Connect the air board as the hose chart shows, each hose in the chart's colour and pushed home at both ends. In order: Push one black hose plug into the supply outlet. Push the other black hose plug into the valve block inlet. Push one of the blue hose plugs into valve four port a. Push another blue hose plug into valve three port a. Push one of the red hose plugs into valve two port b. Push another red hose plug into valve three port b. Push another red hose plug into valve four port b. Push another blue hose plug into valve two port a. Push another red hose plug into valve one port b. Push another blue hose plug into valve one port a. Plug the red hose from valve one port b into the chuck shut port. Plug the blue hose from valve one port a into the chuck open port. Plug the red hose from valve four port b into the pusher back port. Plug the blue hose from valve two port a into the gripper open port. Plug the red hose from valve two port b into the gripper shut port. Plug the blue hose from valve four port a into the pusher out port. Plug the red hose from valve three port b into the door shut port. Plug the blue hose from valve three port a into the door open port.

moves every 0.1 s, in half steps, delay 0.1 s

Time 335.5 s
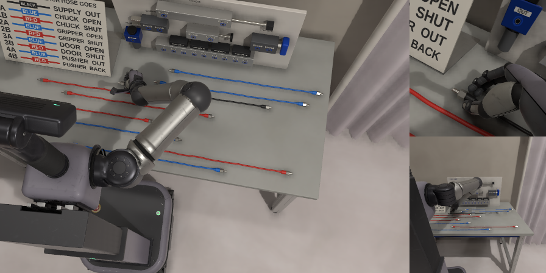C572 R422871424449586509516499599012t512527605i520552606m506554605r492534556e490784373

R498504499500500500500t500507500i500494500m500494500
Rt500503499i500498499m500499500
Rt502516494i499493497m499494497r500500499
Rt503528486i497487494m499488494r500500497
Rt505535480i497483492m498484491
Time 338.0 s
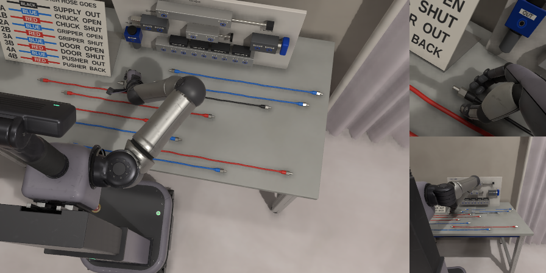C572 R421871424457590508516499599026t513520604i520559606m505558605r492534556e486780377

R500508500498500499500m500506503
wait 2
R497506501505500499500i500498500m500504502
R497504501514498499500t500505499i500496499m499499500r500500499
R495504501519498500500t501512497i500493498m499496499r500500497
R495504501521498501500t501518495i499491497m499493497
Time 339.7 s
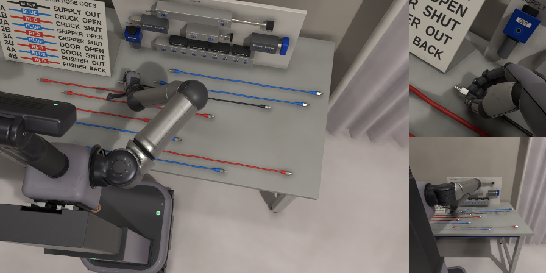C572 R421871425457588519515486598007t514532603i519551605m505553604r492534552e488786375

Rt501514495i499492498m500491497r500500498
Ri499491497r500500498
R498502499
R498500499t501515494r500501498
R498490499
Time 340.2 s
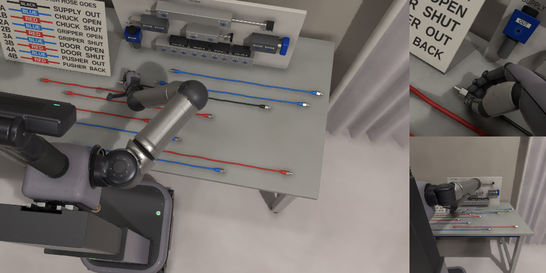C572 R421871425457588519515486598007t514532603i519550605m505552605r492534549e488786375

R498478499e509488493
R501466503500508500500
R502462504499516502500t501511496r500501499
R500468507497526505500t501505498i500497499
R501472510496534507500t501506497i499496499
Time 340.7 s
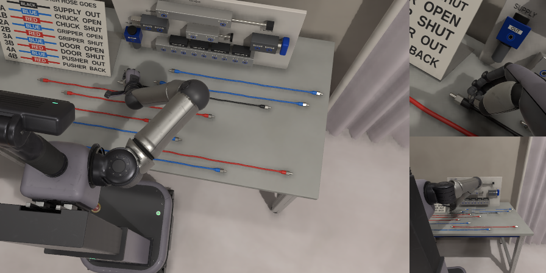C572 R421865426458588522523487596000t513540601i519546603m505546602r492536547e489782375

R501478510496538507500t499495504i501500502m500500503r500498508
R501480510496540507500
R501480510494540506500t499497503i501498501m500499502
R502480508494540506500t500501501i500495500m500496500
R504480509494540506500t501505498i499497499m500497499
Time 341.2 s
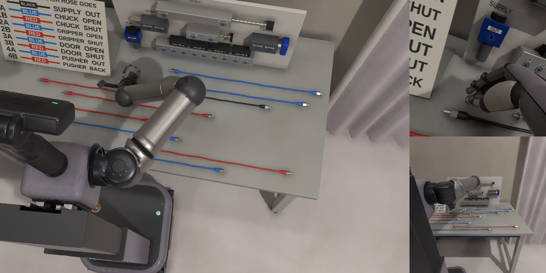C572 R423860428461587531554493584000t512536605i520544606m505544605r492534555e485781377

R503480511496540507500t501514495i498494497m500494497r500501498
R503480511496540507500t502521491i498491496m499491495r500500497
R501478510496538507500t502520491i498490496m499491495
R501476510496538507500r500500498
R502476508494540506500t502516492i497491496r500500498
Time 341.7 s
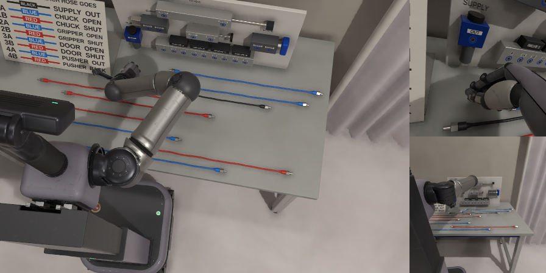C572 R423856431466586538574499567000t513541603i520543605m504543604r492534552e482780380

R504478509494540506500r500500498
R502478508494540506500r500500498
R503480511496540507500r500500498
R501480510496540507500r500500498
R501480510496538507500r500501498
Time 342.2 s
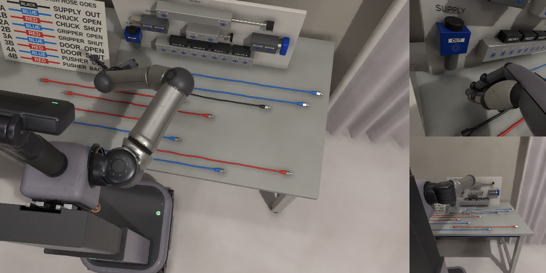C572 R425852433475586544591506541000t512542603i520543605m504543604r492534549e477780383

R501480510494538506500
R500480512494538506500e480506509
R502480513496540507500r500501499
R502480513496540507500
R502478515496540507500r500501499
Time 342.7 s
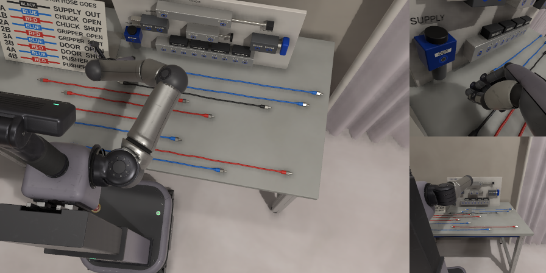C572 R426848436484587547598512513000t512542603i520543605m504543604r492536547e473781385

R503486523494540506500
R502492532494538506500
R502498532496532507500
R501498526497524505500
hold
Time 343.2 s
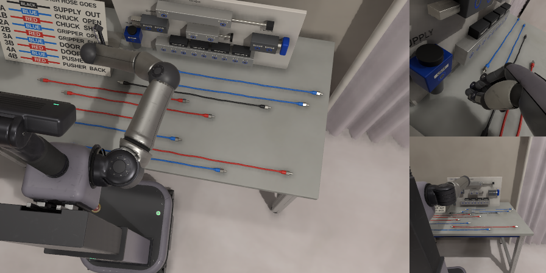C572 R427846442492588547598517486000t512542603i520543605m504543604r492536547e467782388

hold
hold
hold
R498502496503494499500t502513494i498492497m500493497r500500501
R497504493504486498500t501504497i499497498m500498498r500499504
R497508489504474498500t500492501i500503500m501504500r500498506
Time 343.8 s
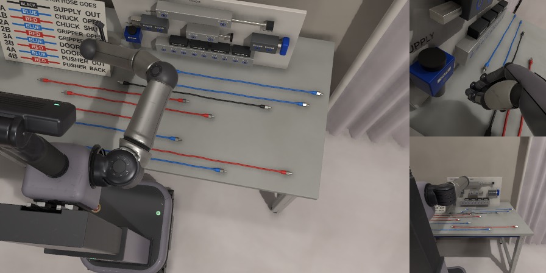C572 R427846443492588547597517485000t513541603i521543605m504543605r492536547e467782388

R498510485507466497500t500491501i500504500m501504500r500499505
R497512482507462497500t500489501i500507500m501507501r500499505
R497512482507460497500t500493501i500505501m500505501
R496514484507460497500t500493501i500506501m500506501
R496514484507460497500t500495500m500504500e534504483
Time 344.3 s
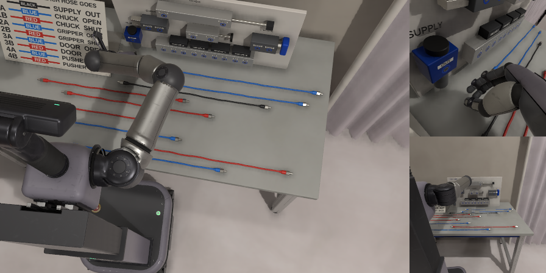C572 R426849440481586548598515512008t512530604i520550605m505550605r492534555e473781385

R496514484507462497500t500495500i500504500m500504500
R496512484507462497500t500497500
R496510484508462498500t500496500i500504500m500504500
R494512483507460497500
R494512483507460497500t500496500i500504500m500504500
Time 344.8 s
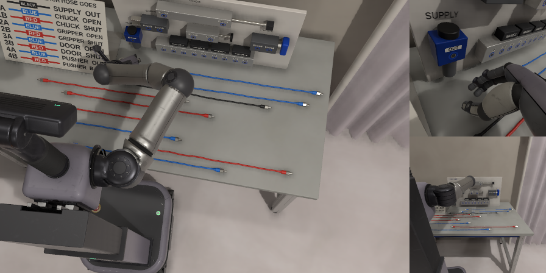C572 R425852436469584545591511541020t512523605i520556606m505556605r492534555e480781381

R495514485507460497500t500497500
R495512485507460497500t500496500i500504500m500504500
R496512484507462497500
R496512484507462497500t500496500i499504500m500504500
R495512485507462497500
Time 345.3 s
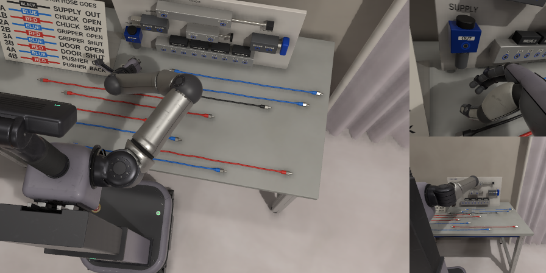C572 R424855433459583538575506566030t512518604i520561606m505561605r492534555e486781377

R495512485507460497500t500496500i500504500m500504500
R495514485505460499500
R496514484505460499500t500495500i500504500m500504500
R495514485508460498500
R495512485508460498500t501496500i500504500m500504500e525512478
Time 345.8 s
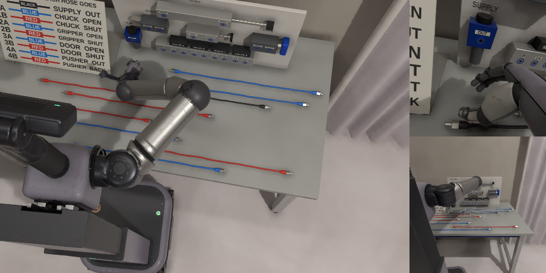C572 R423858429450582527549501587042t512512604i520567606m505567605r492534555e491782372

R495512485507462497500t501497500
R493512484507462497500t500496500i500503500m500504500
R493514484507462497500t500496500i500503500
R494510487505468499500
R495506492504476498500m500501500
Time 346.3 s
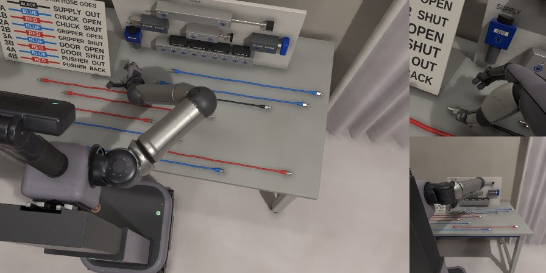C572 R422861426445582516522495597051t513507604i520571606m505571605r492534555e495784368

R496504495503486499500
hold
hold
hold
hold
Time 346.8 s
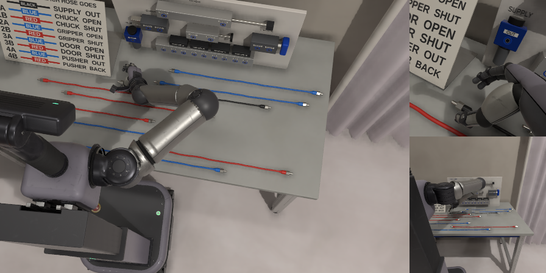C572 R421862425444582514516494599052t513507604i520572606m505572605r492534555e495784368

Rt500498500i499503500m500496499
Rt500493500i497509500m499484491
Rt500487500i495514499m499469475
Rt500485499i495513498m500471463
Ri495509498m501483468
hold
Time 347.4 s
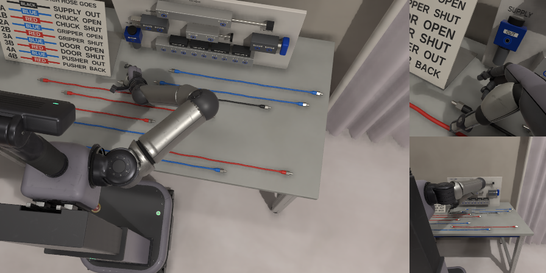C572 R421862425444582514516494599058t513492604i514588604m505537569r492534555e495784368

Rm500499493
Rm500500498
Rt500508501i500496501
R498504499i500495502
R498510499t500510501i500492502
R497518498t500512500i500486501
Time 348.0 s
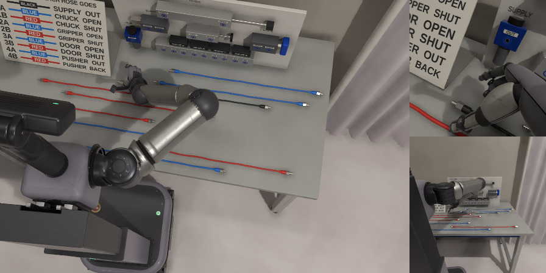C572 R421862425444582514516494599051t513497605i512586605m505537563r492534555e495785368

R496522500500498500500t500511500
R494526499t500511500i500491500
R494528499t500513500i500491500
R497530498t500512500i500490500
R498528499i500491500
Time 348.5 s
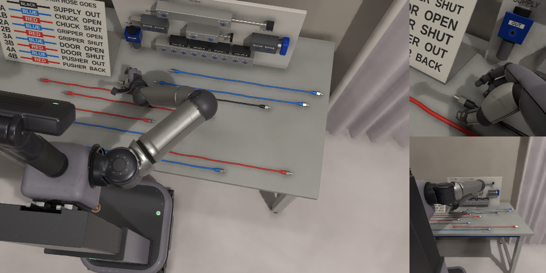C572 R421868425444582513515494599025t513514605i512568606m505537563r492534555e494789369

R500522500t500502500i500493500
R500516500i500496499
Rt500506499i501491498m500500499
Rt501513497i502486497m500500497r500500498
R498504499t500519495i502482495
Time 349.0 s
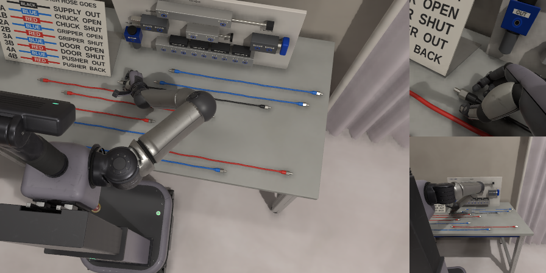C572 R421871425444582513515494599012t514521604i513556605m505537562r492534555e494791369

Rt498497501i499504501m500500501r500500501
Rt498492502i498509502m500500502
Rt498487502i499513502
Rt498484501i500510501m500500501
Rt497484500i500505500
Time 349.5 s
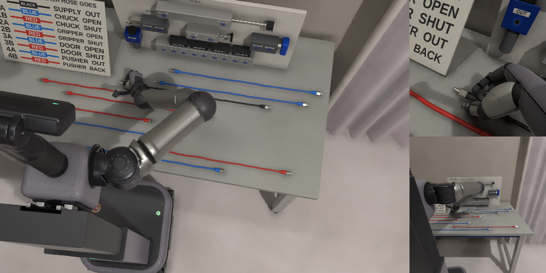C572 R421872425444582514515494599013t514523604i512560606m505537562r492534556e494791369

Rt496486500
Rt496489500
Rt496492500
Rt495494500
Rt495496500
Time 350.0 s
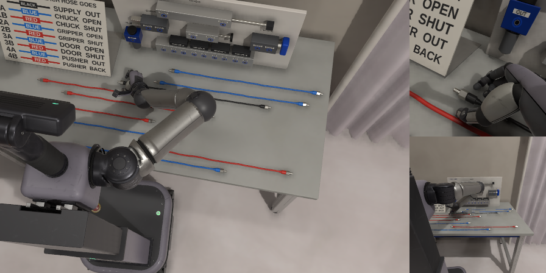C572 R421871425444582513515494599025t514512605i513563605m505537562r492534556e494791369

Rt495497500
Rt495498500
Rt494499500
hold
Rt494500500
Rt494500499
Rt496503500i500495500
Rt498505500i500494500
Rt499505500i500494500
Rt499506500i500494500
Ri500494500
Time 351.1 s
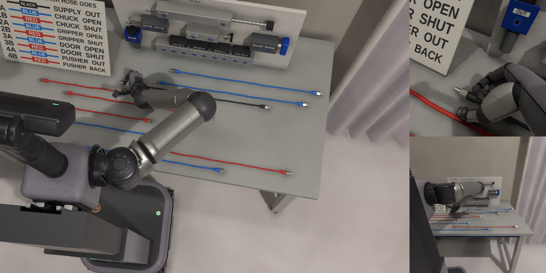C572 R421871425444582513515495599019t515515605i513557606m505537562r492534556e494791369

Rt498506500i501494500
Rt498506500i501494500
Rt497507500i500494500
Rt497507500i500494500
Rt497507499i501493499
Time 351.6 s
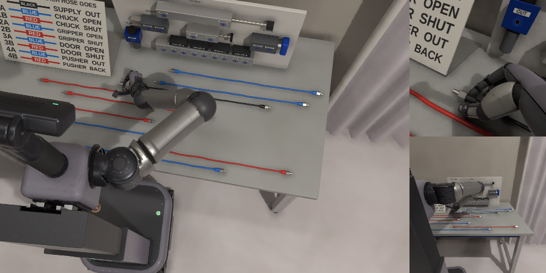C572 R421871425444582513515494599009t516521605i513548606m505537562r492534556e494791369

Rt497508499i501494499
Rt497504499i500498499
Rt498512497i502490497m500500499r500500499
Rt499520493i503482492m500500497r500500497
Rt500525490i505477488
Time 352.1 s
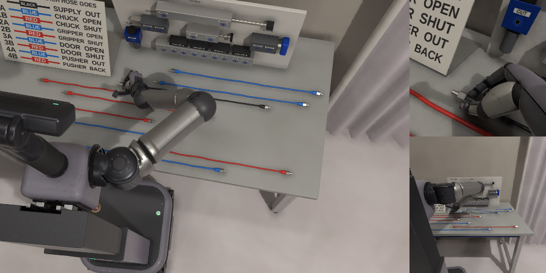C572 R421872425444582513515494599003t516525605i515545606m505537561r492534554e494791369

Rm500500497
Rt500524491i504477488m500500497r500500498
Rr500500498
Rm500500497r500500498
hold
Rm500500498r500500498
R500498500m500500498r500500498
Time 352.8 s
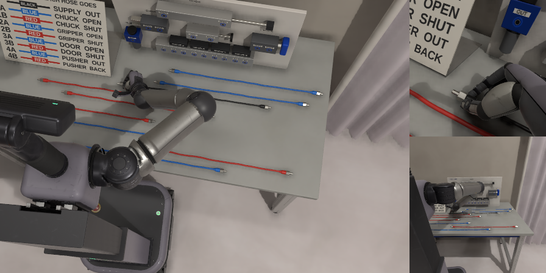C572 R421872425444582513515494599003t515525605i514544605m505537556r492534550e494791369

R500492500
R499486502m500501498r500501498
R497478501t500517495i503483493
R497476501t500512497i502488496m500501498
R498476499m500500499r500501499
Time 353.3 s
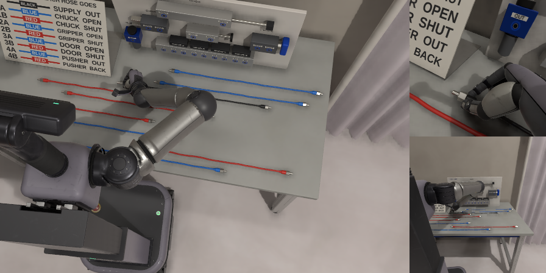C572 R421869425444582513515494599004t515525605i514545606m505538553r492535548e494789369

R498480499i502487495
R498484499
R498490499
hold
hold
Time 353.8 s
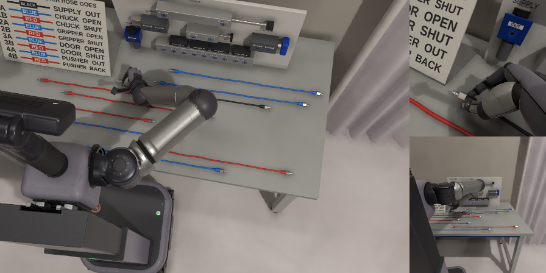C572 R421866425444582513515494599004t514524605i514545606m505538552r492536547e494787369

hold
R499494502500508500500
R502490504499516502500
R504486505498528503500
R506482506495536504500
R506482506495540504500
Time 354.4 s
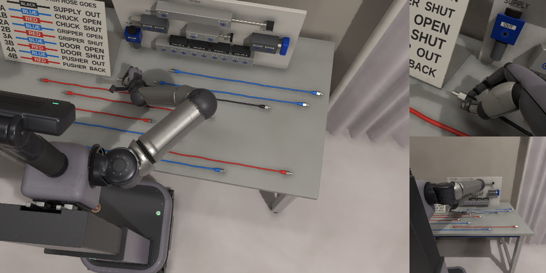C572 R422864426445581520529496596004t514524605i514545606m505538552r492536547e494786369

R507482509497542505500t501512496i502488495e493504508
R507482509497542505500
R507480509497542505500
R506478510497542505500
R504478509497542505500
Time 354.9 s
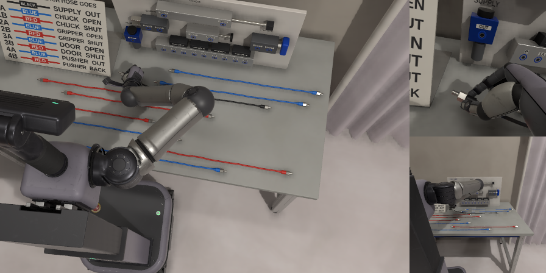C572 R424860429450580535558500582004t515524605i514545606m505538552r492536547e491786372

R504478509497542505500
R504480509497542505500
R504480509497540505500
R503478511497540505500t502512497
R504478509495542504500
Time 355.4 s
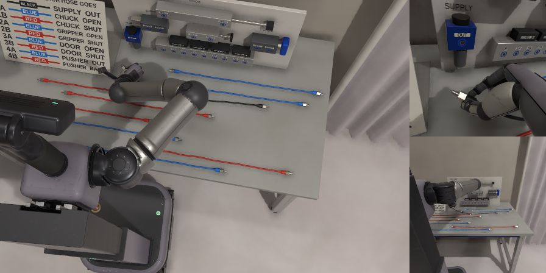C572 R426855432460579547580505560004t515525605i514545606m505538552r492536547e487786376

R504478509494542506500
R503476511497542505500e475506518
R503478511497542505500
R503478511497542505500
R503480511497542505500
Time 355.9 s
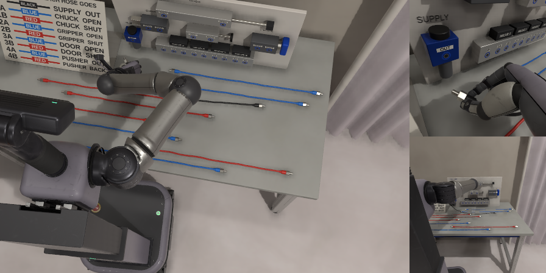C572 R427850435474579556595511528004t515524605i514545606m505538552r492536547e481787380

R504478509497542505500
R503478511497542505500
R503484523497542505500
R503490534497540505500
R503496534497534505500
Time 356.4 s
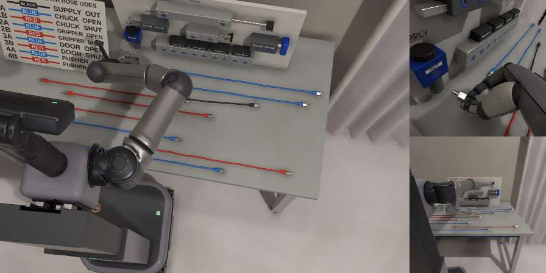C572 R429847440489579560599516497004t515524605i514545606m505538552r492536547e475787384

R502498527498526503500
R501498514
hold
hold
R498498499500500500500
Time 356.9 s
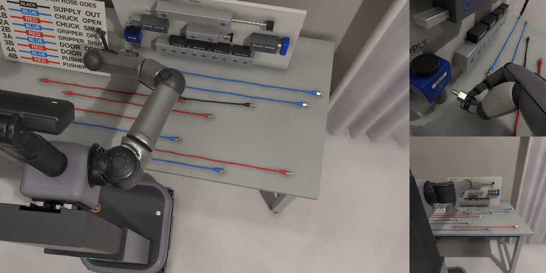C572 R430847442493580560598517489004t515524605i514545606m505538552r492536547e471788386

hold
hold
R498498508497504501500t502514496i502487495
R499498518495508501500t502516496i503485494
R499498521
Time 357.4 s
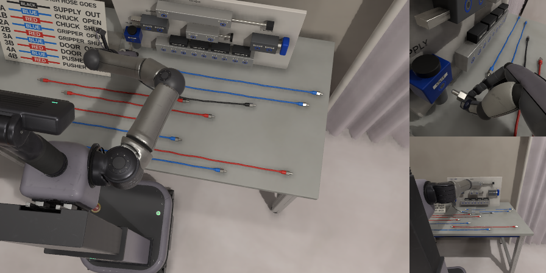C572 R430847444495581558597517485003t516525605i514545606m505538552r492536547e470788386

R500498519i503484493
R501498514
R500498512
R499498509
R500498507
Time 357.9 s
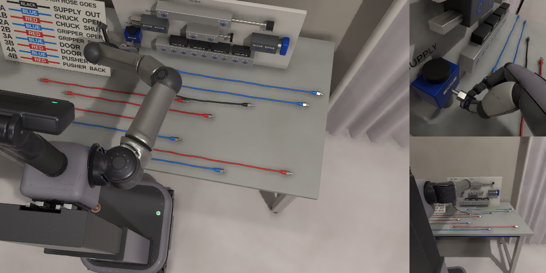C572 R430847447495581558597517485004t516525605i515545606m505538552r492536547e468788387

R500498504
hold
hold
hold
R499498502
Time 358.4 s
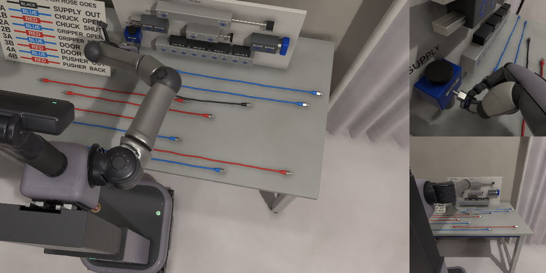C572 R430847448495581558597517485003t516525605i515545606m505538552r492536547e468788387

R498498503
R499498506t502517494i502482492
R498498508t503520493i503480491
Rt504523491i504477488
Rt504525490i505473486
R500500504t504527488i506471484
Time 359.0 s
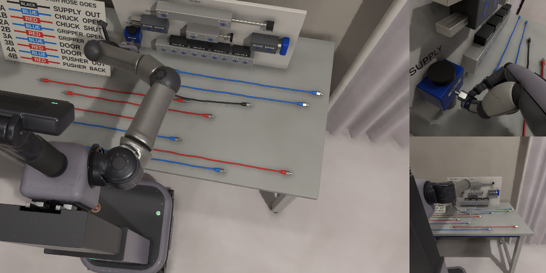C572 R430847449495581558597517485003t516526605i514545606m505538552r492536547e468788387

R501500503t504530486i507469482
hold
Ri507470481
hold
hold
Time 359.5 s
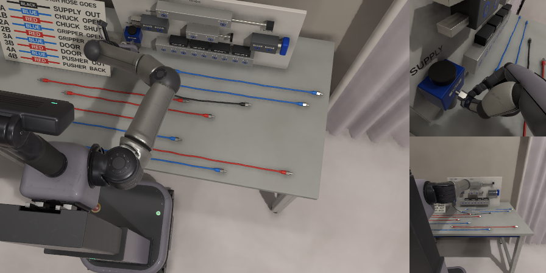C572 R430847449495581558597517485002t516526605i514544606m505538552r492536547e468788387

R502500504
R505500508
R506500510
R506500513
R505502515
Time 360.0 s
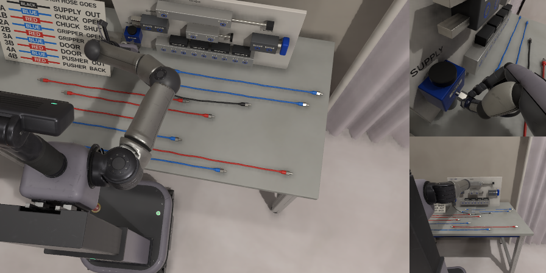C572 R430847449494581558597517485002t515526605i514544605m505538552r492536547e468788387

R505502515
R505502515
hold
hold
hold
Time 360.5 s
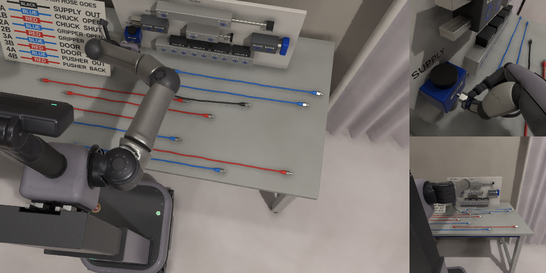C572 R431846450494581558597517485002t514526605i514543605m505538552r492536547e468788387

hold
Rt507531485i506472483
hold
Rt507530486i506474484
R503504514t507525489i505478488m500500501
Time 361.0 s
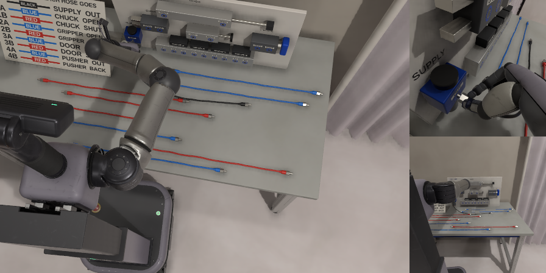C572 R431846450494581558597517485001t514527604i514542605m505538552r492536547e468788387

R502504515t507519493i504483492m500500502r500500501
R503504518t506514495i502489495m500499503r500500502
Rt503508498i501493498m500499503r500499503
hold
Rt501507499i501494498m500500503r500499503
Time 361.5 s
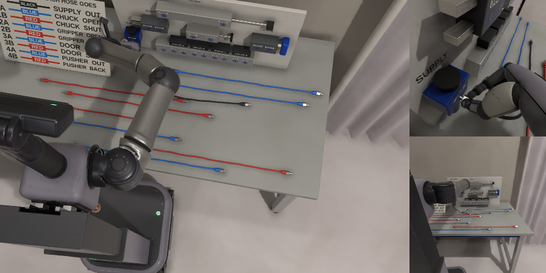C572 R431846452495581558597517485001t515527604i514543606m505537556r492535550e467788388

hold
Rm500500502
Rt502508498r500500501
R500508504
R499504502
R498502499t501504499i500498499
Rt499500500i500501500
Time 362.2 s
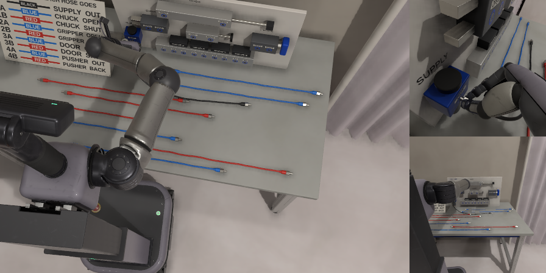C572 R431846451495581558597517485001t515526605i514542605m505537558r492534552e468788387

R496504495t500498500i500502501
R494504490t500497500i500503501
R492506486t500496500i499504501
R493506484t499493499i498510500m500500501
R495504485t498489499i498521499m500500502r500500502
